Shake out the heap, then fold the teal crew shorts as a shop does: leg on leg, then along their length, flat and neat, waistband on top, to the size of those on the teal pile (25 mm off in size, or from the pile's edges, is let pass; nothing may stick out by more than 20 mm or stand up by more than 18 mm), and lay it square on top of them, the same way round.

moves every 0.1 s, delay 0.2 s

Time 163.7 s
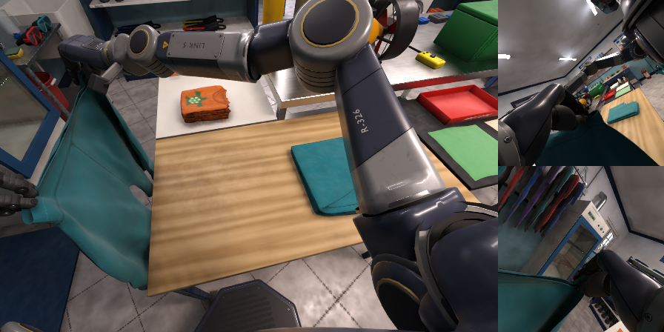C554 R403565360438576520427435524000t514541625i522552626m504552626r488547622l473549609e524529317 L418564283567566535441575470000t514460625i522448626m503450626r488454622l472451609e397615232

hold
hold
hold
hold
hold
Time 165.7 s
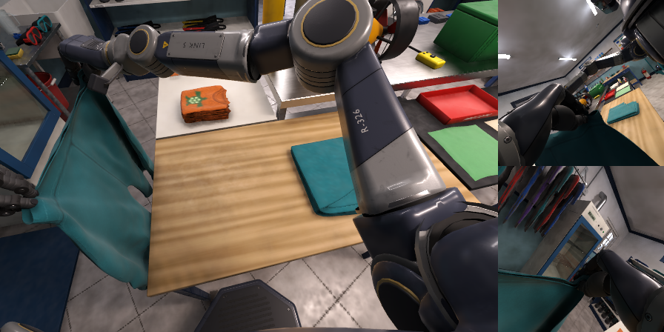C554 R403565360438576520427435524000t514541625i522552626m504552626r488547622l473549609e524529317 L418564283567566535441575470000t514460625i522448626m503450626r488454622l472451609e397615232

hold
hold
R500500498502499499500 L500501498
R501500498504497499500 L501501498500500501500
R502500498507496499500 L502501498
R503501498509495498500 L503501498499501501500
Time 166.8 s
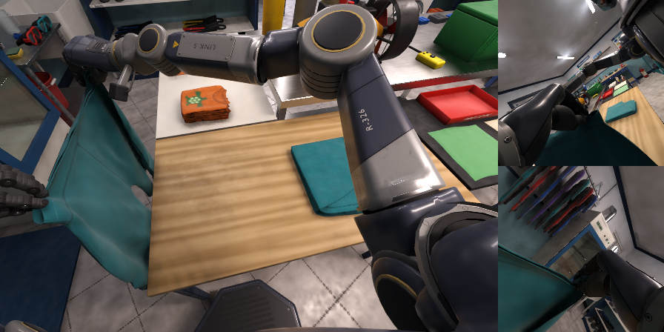C554 R406565360439575527423436503000t514541625i522552626m504552626r488547622l473549609e528533320 L422565283565568533439573469000t514460625i522448626m503450626r488454622l472451609e398615232

R509505499508495498500 L510505500499501501500
R511507500506497499500 L512506500499501502500
R513509501503498499500 L513507501499501503500
R514510501502499499500 L516509502498501503500
R516512502502499499500 L518511502498501503500
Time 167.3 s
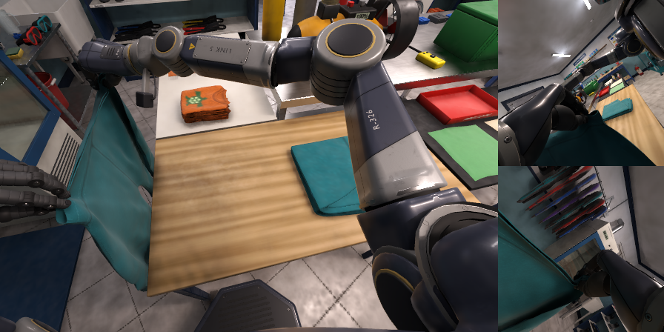C554 R412568361439573531421440488000t515541625i522552626m504552626r488547622l473549609e534538322 L428568284563571531436570469000t514460625i522448626m503450626r488454622l472451609e400617233

R516514502 L518512502499501503500
R515514502502500499500 L517512502499501502500
R513512501 L514510501499500502500
R509508500501499499500 L510507500
R504504499 L505504499500500501500
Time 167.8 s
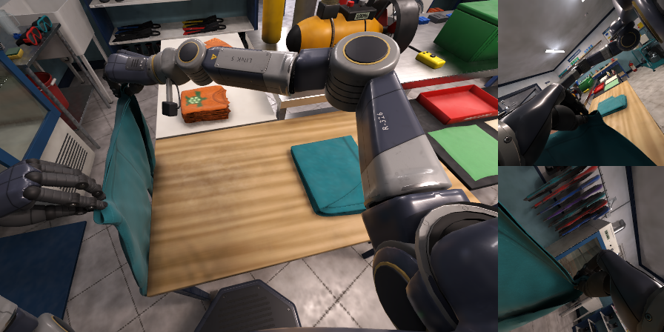C554 R420574363440573533420441485000t515541625i522552626m504552626r488547622l473549609e542542324 L437573286560575528432566468000t514460625i522448626m503450626r488454622l472451609e404620234

hold
hold
hold
hold
hold
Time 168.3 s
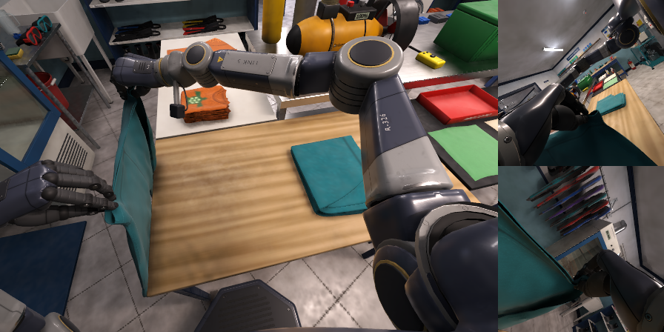C554 R422577364440573532420442484000t515541625i522552626m504552626r488547622l473549609e545544325 L440575287558577527430564468000t514460625i522448626m503450626r488454622l472451609e406621234

hold
hold
hold
hold
hold
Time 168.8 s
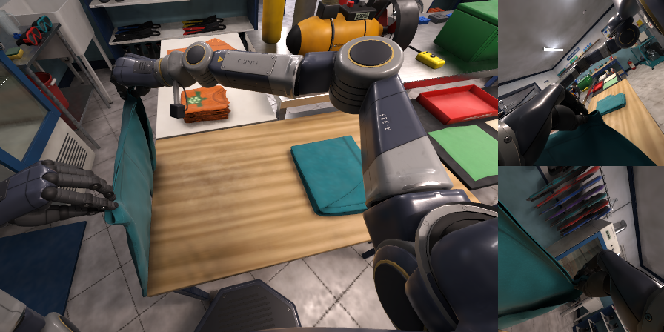C554 R422577364440573532420442484000t515541625i522552626m504552626r488547622l473549609e545544325 L440575287558577527430564468000t514460625i522448626m503450626r488454622l472451609e406621234

hold
hold
hold
hold
hold
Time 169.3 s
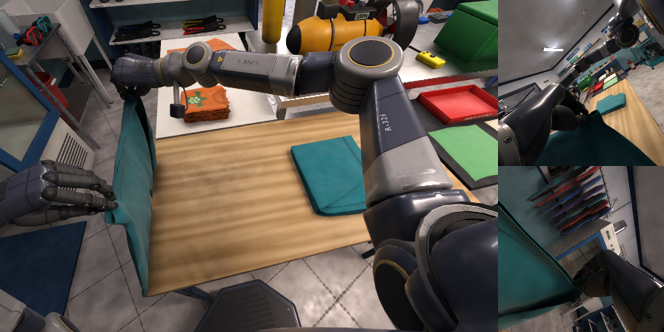C554 R422577364440573532420442484000t515541625i522552626m504552626r488547622l473549609e545544325 L440575287558577527430564468000t514460625i522448626m503450626r488454622l472451609e406621234

hold
hold
hold
hold
L498499497
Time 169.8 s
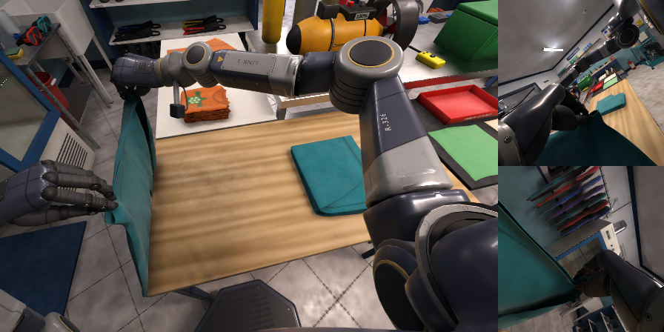C554 R422577364440573532420442484000t515541625i522552626m504552626r488547622l473549609e545544325 L440575287558577527430564468000t514460625i522448626m503450626r488454622l472451609e406621234

R496496497500500501500 L495495496500500498500
R493491496 L491489495501500497500
R489487495501499502500 L487482494502499497500e484490502
R487483494501498503500 L484477493502499496500
R488481494501498503500 L484474492502498495500
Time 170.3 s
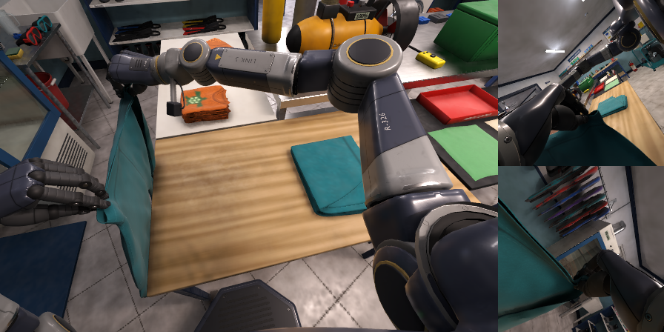C554 R421574363439573532421441484000t515541625i522552626m504552626r488547622l473549609e544543325 L438572286560575528432566468000t514460625i522448626m503450626r488454622l472451609e404620234

R489479494501498503500 L486472492502498495500
R491478494501498503500 L489471493502499495500
R493478495501498503500 L492470494503499494500
R496478495501497503500 L495470495503498494500
R499478496501497502500 L498470496503498495500
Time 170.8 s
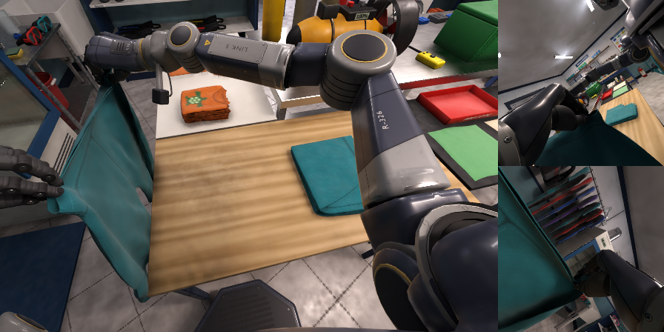C554 R416564361434569531425437480000t515541625i522552626m504552626r488547622l473549609e540541324 L431558284564569533438572469000t514460625i522448626m503450626r488454622l472451609e395613235

R501478497501497502500 L500470496503499495500e485484507
R502478497500497502500 L500470497502499494500
R504479497500497502500 L501469497502499494500
R505479496501497502500 L504469497503499495500
R507480496501497501500 L506469497504499495500
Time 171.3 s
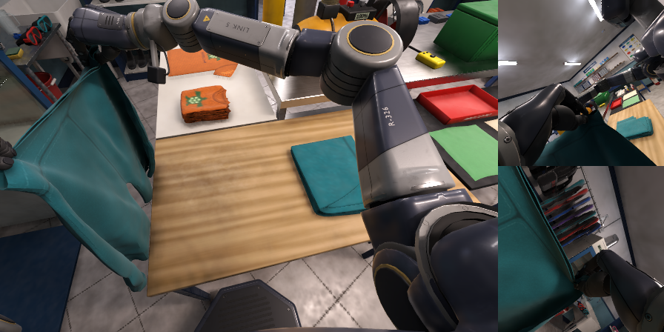C554 R415552360430566527429434475000t515541625i522552626m504552626r488547622l473549609e540538323 L431541283569561537446579470000t514459625i522448626m503450626r488454622l472451609e387605237

R508480497501497501500 L507469497503499495500
R509480497500497502500 L508471498503498495500e490482509
R510482498500498502500 L508473499503498495500e491483508
R509486498501498501500 L507478499502499496500
R506490497 L506484498501500497500
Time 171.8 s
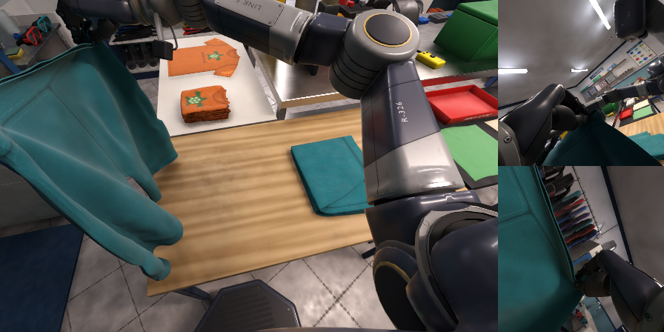C554 R420541359426563524432433471000t515541625i522552626m504552626r488547622l473549609e543535323 L435524283573554542453584473000t514459625i522448626m503450626r488454622l472451609e380595241

R503495498500499500500 L503492498501500498500
hold
hold
hold
R499500498
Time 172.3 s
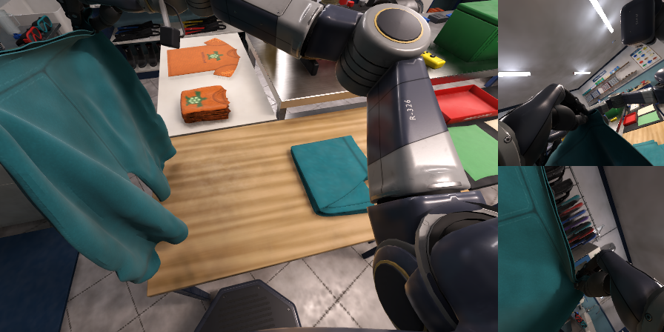C554 R423536358425563522434432469000t515541625i522552626m504552626r488547622l473549609e545533322 L438517283575550543457587475000t514459625i522448626m503450626r488454622l472451609e378590242

hold
hold
hold
hold
hold
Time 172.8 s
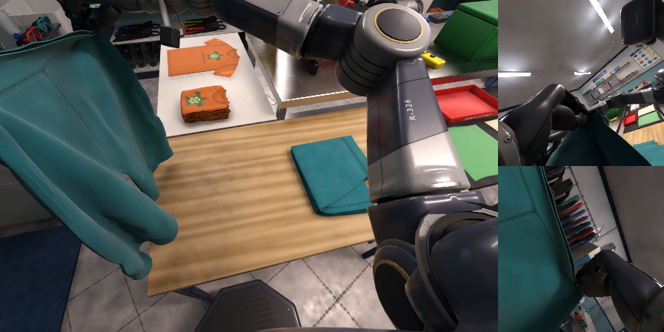C554 R423536358425563522434432469000t515541625i522552626m504552626r488547622l473549609e545533322 L438517283575550544457587475000t514459625i522448626m503450626r488454622l472451609e378590242

hold
hold
hold
hold
hold
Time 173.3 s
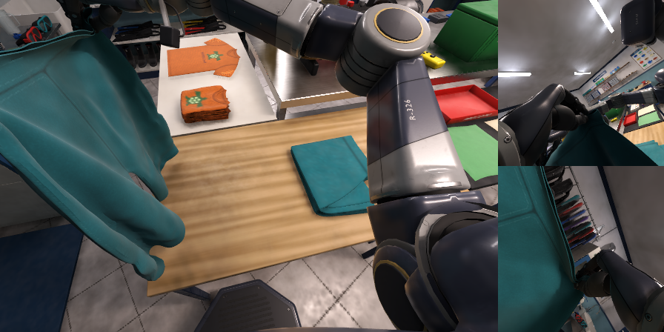C554 R423536358425563522434432469000t515541625i522552626m504552626r488547622l473549609e545533322 L438517284575550544457587475000t514459625i522448626m503450626r488454622l472451609e378590242

hold
hold
hold
hold
hold
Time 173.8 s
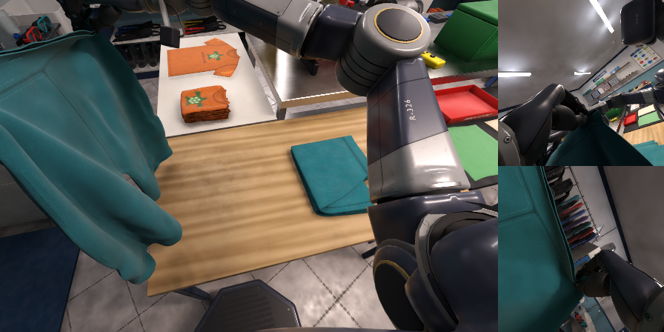C554 R423536358425563522434432469000t515541625i522552626m504552626r488547622l473549609e545533322 L438517284575550544457587475000t514459625i522448626m503450626r488454622l472451609e378590242

hold
hold
hold
hold
hold
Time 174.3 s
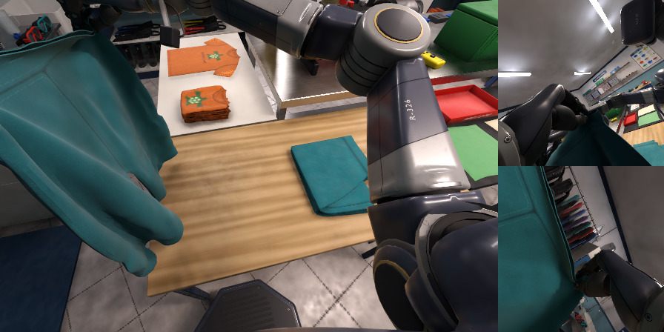C554 R423536358425563522434432469000t515541625i522552626m504552626r488547622l473549609e545533322 L438517284575550544457587475000t514459625i522448626m503450626r488454622l472451609e378590242

hold
hold
hold
hold
hold
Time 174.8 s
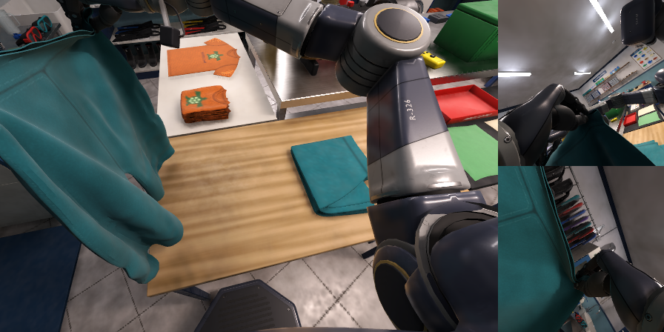C554 R423536358425563522434432469000t515541625i522552626m504552626r488547622l473549609e545533322 L438517284575550544457587475000t514459625i522448626m503450626r488454622l472451609e378590242

hold
hold
hold
hold
hold
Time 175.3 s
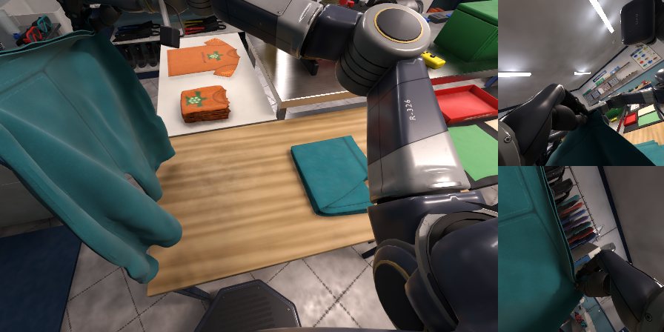C554 R423536358425563522434432469000t515541625i522552626m504552626r488547622l473549609e545533322 L438517284575550544457587475000t514459625i522448626m503450626r488454622l472451609e378590242

hold
hold
hold
hold
hold
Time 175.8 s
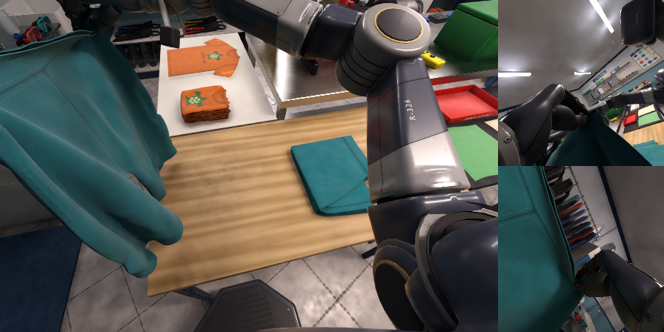C554 R423536358425563522434432469000t515541625i522552626m504552626r488547622l473549609e545533322 L438517284575550544457587475000t514459625i522448626m503450626r488454622l472451609e378590242

hold
hold
hold
hold
hold
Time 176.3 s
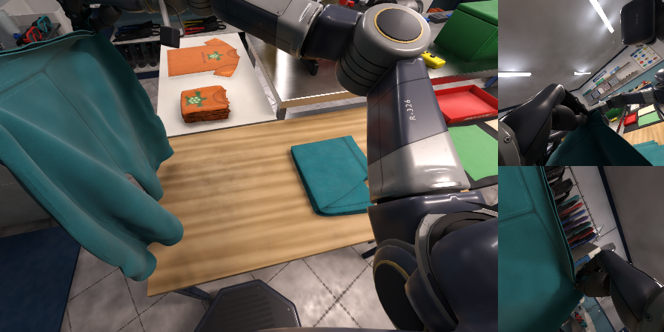C554 R423536358425563522434432469000t515541625i522552626m504552626r488547622l473549609e545533322 L438517284575550544457587475000t514459625i522448626m503450626r488454622l472451609e378590242

hold
hold
hold
hold
R493500497 L493501496
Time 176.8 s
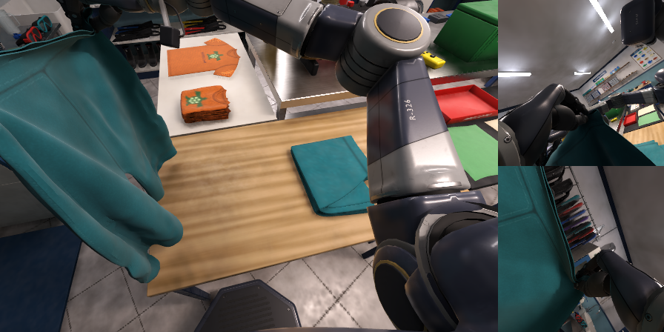C554 R423536358425563522434432469000t515541625i522552626m504552626r488547622l473549609e545533322 L438517284575550544457587475000t514459625i522448626m503450626r488454622l472451609e378590242

R487501495500501500500 L486502494
R480502493 L479504492500500500500
R475502493501501500500 L475506491
R474504493501502500500 L474508491499499501500
R474505493 L474510491e501503495
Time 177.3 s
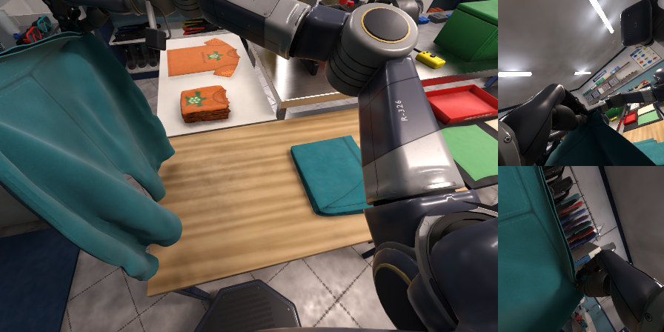C554 R416537357425563523433432470000t515541625i522552626m504552626r488547622l473549609e540533322 L432518282575550544457587475000t514459625i522448626m503450626r488454622l472451609e378592241

R476506493 L476511492499500501500e501504494
R479507493501502501500 L479513492499500502500
R483507495 L483514493
R486508496 L486514495500500501500
R490510497500501500500 L490515497499500502500
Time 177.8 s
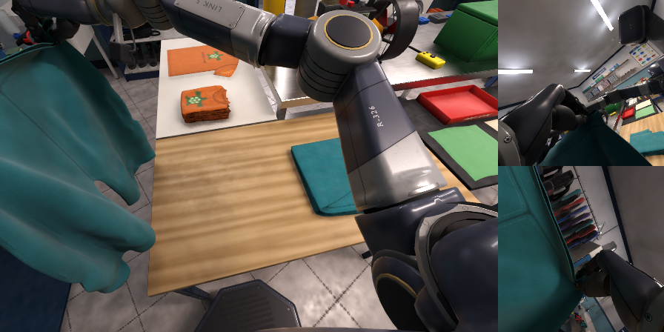C554 R404540354426562525433432471000t515541625i522552626m504552626r488547622l473549609e529535321 L420524279573552544455585473000t514459625i522448626m503450626r488454622l472451609e380594237

R493511498 L493517497499500502500
R495514499501501499500 L494520497499500502500
R496517499 L495524498498500502500
R496521499 L496526498498500503500
R496522499501500499500 L496527498499500503500
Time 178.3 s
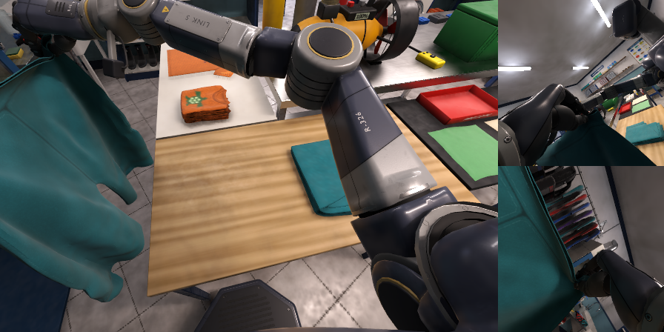C554 R400546355427563526432432472000t515541625i522552626m504552626r488547622l473549609e525538320 L415534278572555543453583472000t514459625i522448626m503450626r488453622l472451609e383600235

R496523499 L497528499499500503500
R497522499 L497527498498500502500e512514498
R498520499 L498524498498500502500e510511497
R499517499501500499500 L498522498499500503500
R501514499 L500519498498501503500
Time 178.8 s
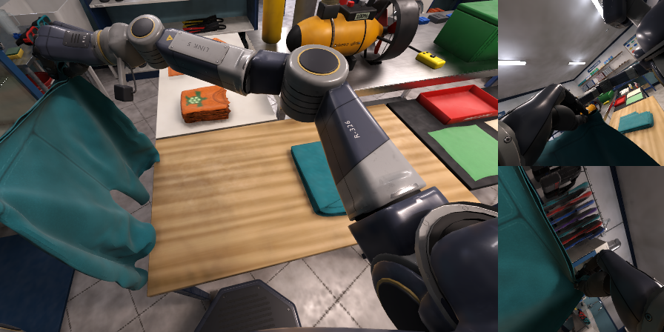C554 R398558355427563526431433471000t515541625i522552626m504552626r488547622l473549609e524545321 L414549278569560541449580469000t514459625i522448626m503450626r488453622l472451609e390608233

R503511499500500498500 L503516499498502503500
R506510500500501498500 L506514501498502503500
R510510501500501498500 L510514501498502504500e504504499
R514510502500500498500 L514513502498502504500e504504495
R518508503500500498500 L517512503499502503500e505505498
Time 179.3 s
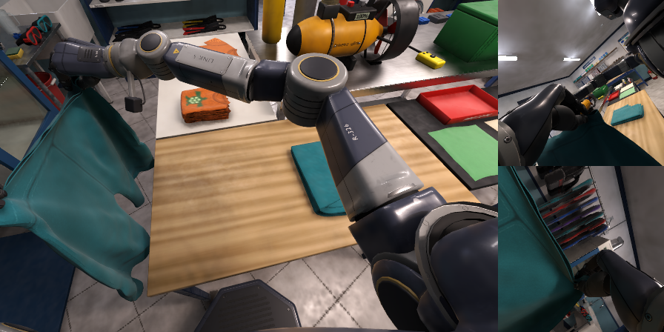C554 R400565356429565527429435472000t515541625i522552626m504552626r488547622l473549609e525549322 L416559279566565537444576468000t514459625i522448626m503450626r488453622l472451609e394612232

R521508504 L521512504499502503500
R523507505500500498500 L523511505498502503500
R526507506 L526509506498502503500
R527505506500501498500 L528508506498502503500
R528504505 L528507505499502503500
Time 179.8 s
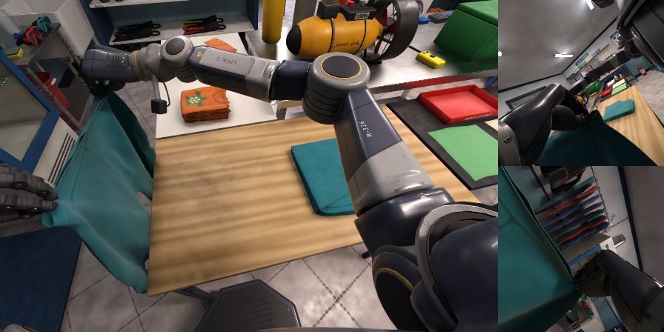C554 R411570359431568527427437472000t515541625i522552626m504552626r488547622l473549609e535549325 L427565282563570532437571468000t514459625i522448626m503450626r488453622l472451609e398615231

R526502505500500498500 L526505504499502503500
R521501504 L522503503
R515500502 L515502502499501501500
R508500500 L507501500
R502500499 L502500499
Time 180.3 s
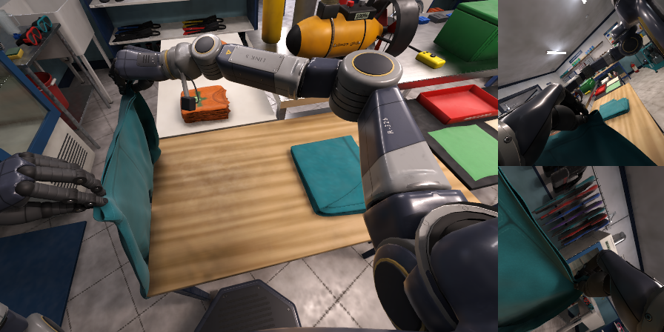C554 R425572363433569527426439473000t515541625i522552626m504551626r488547622l473549609e547549325 L441568285560574529433567468000t514459625i522448626m503450626r488453622l472451609e401618234

hold
hold
hold
hold
hold
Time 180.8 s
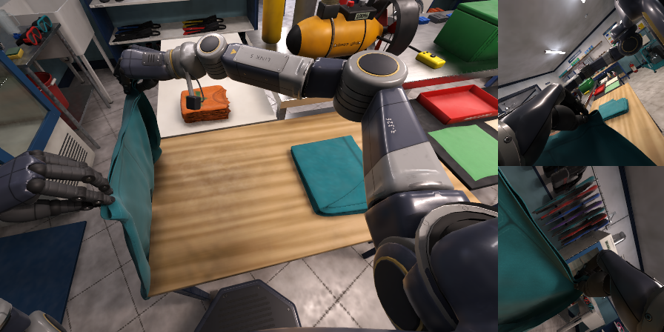C554 R427572363433569527426439473000t515541625i522552626m504551626r488547622l473549609e549549325 L443568286560575528432566468000t514459625i522448626m503450626r488453622l472451609e401618235

hold
hold
hold
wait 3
R503504499500501499500 L502505498500500501500
R507509500 L507509499499500502500
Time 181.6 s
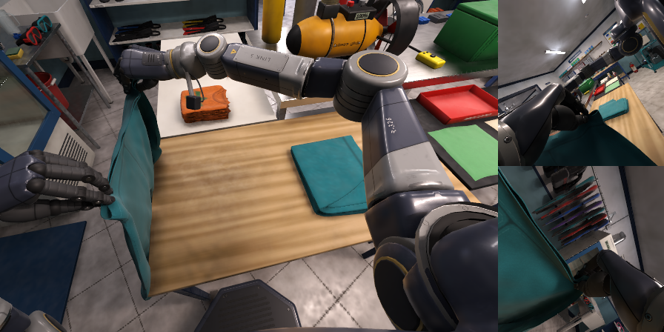C554 R427572363433569527425439473000t515541625i522552626m504551626r488547622l473549609e549549325 L443568286560575528432566468000t514459625i522448626m503450626r488453622l472451609e401618235

R510513501501501499500 L511513501499501503500e505503503
R513517502501501499500 L514516502499502504500e507505502
R516520502501501498500 L516519503498502504500e510506504
R517521502501501498500 L518521503498501505500e511507505
R517521503500502498500 L519521503498501505500e511507505
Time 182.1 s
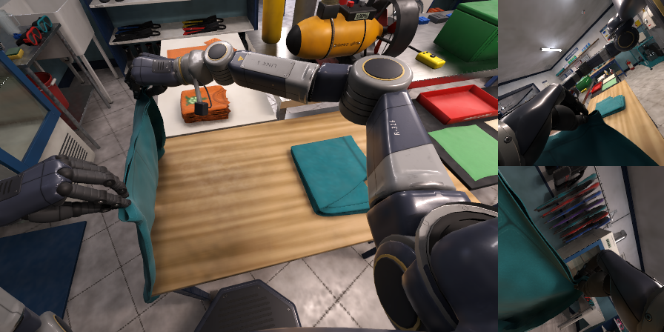C554 R431578364435570528424440474000t515541625i522552626m504551626r488547622l473549609e553551325 L447574287557578526429563468000t514459625i522448626m503450626r488454622l472451609e404620234

R517521503500502498500 L519521503498502505500e510507505
R516521503501501498500 L518521503498502505500e510505505
R517521503501501498500 L518520502499502505500e510506504
R517520503500501498500 L519520502499501505500e510505504
R517520503500502498500 L519521503498501505500
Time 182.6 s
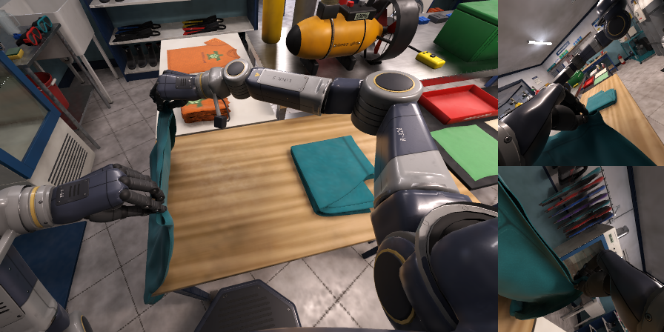C554 R440588366438572530422443476000t515541625i522552626m504551626r488547622l473549609e561557324 L457584290551583521423556468000t514459625i522448626m503450626r488454622l472451609e411624235

R518520503501502498500 L519521503498502505500
R518520503501501498500 L519521503498502505500
R517520503500501498500 L519520503498501505500
R517520503500502498500 L519520503499501505500
R517520503501502498500 L519521503499502505500
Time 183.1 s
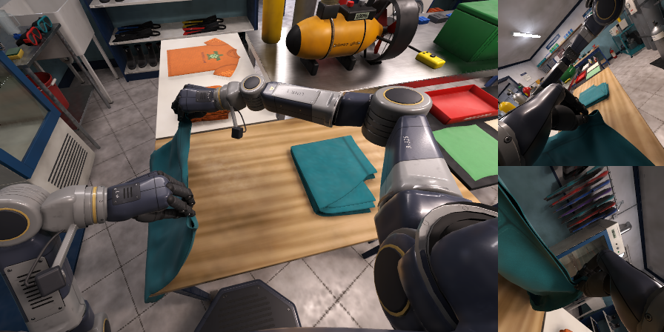C554 R451600369441574532419446478000t515541625i522552626m504551626r488547622l473549609e568563322 L468597292543589516417546469000t514459625i522448626m503450626r488454622l472451609e418627235

R518520503500501497500 L519521502498502505500
R518519503 L519521502498501504500
R518519504499501498500 L519522503499501504500
R518520504499501498500 L519522503499501505500
R517521503499501498500 L520522502499500505500
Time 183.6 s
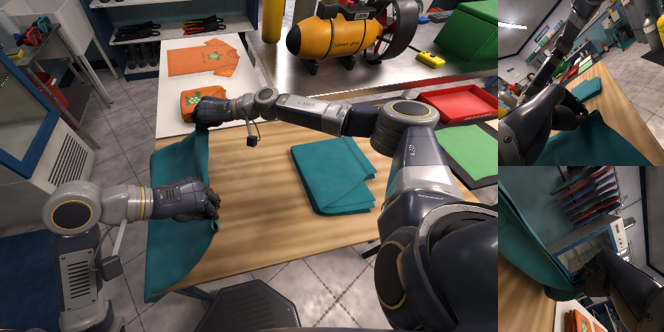C554 R461611371445576533417448480000t515541625i522552626m504551626r488547622l473549609e573569319 L478606295536593512413538470000t514459625i522448626m503450626r488454622l472451609e424628234

R517521503498501497500 L520523502499500504500
R518520503 L519523502499501504500
R518519504499500498500 L519522502499501505500
R518520504499501498500 L519522503499501505500
R518519504499501497500 L520522503499501505500e489495519
